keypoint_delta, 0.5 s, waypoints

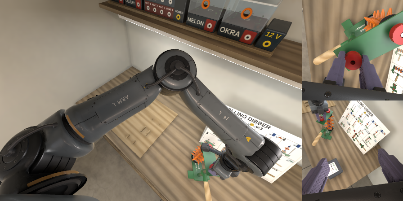R 535 288 -210, -9 69 72, 85 -32 42, 94. L 274 610 98, 0 100 0, 71 0 70, 30. Base. Camera 841, 0 79 61, 100 0 0

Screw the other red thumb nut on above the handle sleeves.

R500500500 L498501499500500455499500547 B500500500
